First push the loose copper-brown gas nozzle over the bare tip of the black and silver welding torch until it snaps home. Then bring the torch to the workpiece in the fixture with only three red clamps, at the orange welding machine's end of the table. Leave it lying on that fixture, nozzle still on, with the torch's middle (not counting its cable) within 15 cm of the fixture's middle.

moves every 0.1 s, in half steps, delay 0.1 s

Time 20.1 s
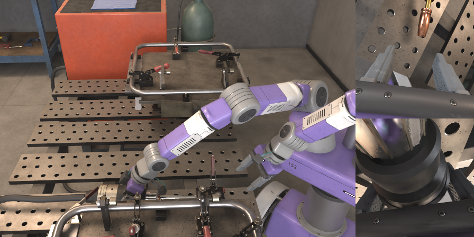C535 R451724440443582498500497400089e545635455 L555703446450586511465468588064e626598410

R562500500
R557500500
R541500501
R530500498
hold
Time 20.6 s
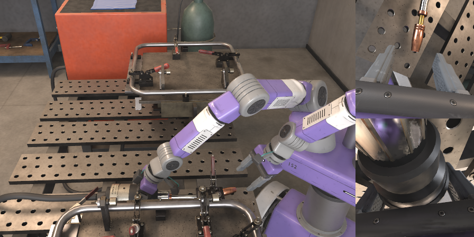C535 R461724441443582497500497400088e550627453 L555703446450586511465468588064e626598410

hold
hold
hold
hold
R501498501500500500500
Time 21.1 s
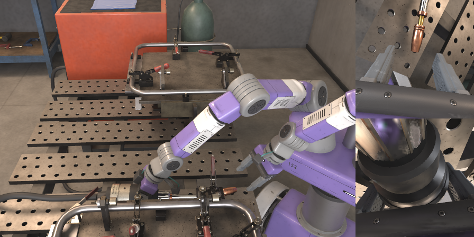C535 R461724441443582497500497400088e550627453 L555703446450586511465468588064e626598410

hold
R503498500
hold
hold
R500498500500500500500
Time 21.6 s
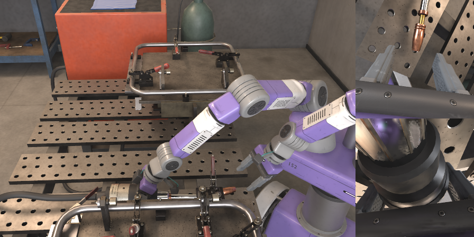C535 R460724441443582498500497400088e550627453 L555703446449586511465468588064e626598410

hold
hold
R506498500
R506498500499500501514
hold
hold
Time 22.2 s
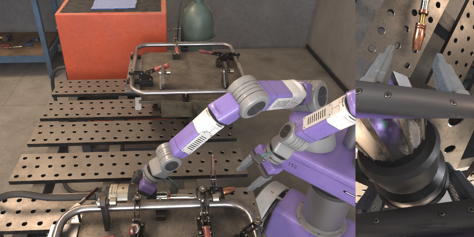C535 R460724441443582498500498400088e550628453 L555703446449586511465468588064e626598410

hold
hold
R499502499499500496500
R497504497499500490500
R489504497500500486500
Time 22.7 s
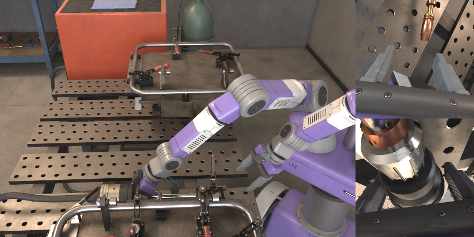C535 R460724441444583497500497400094e550627453 L555703446449586511465468588064e626598410

R479504499501500487500
R473504502503500489500
R470506502503500489500
R469504500503498489500
R470504502501498487500
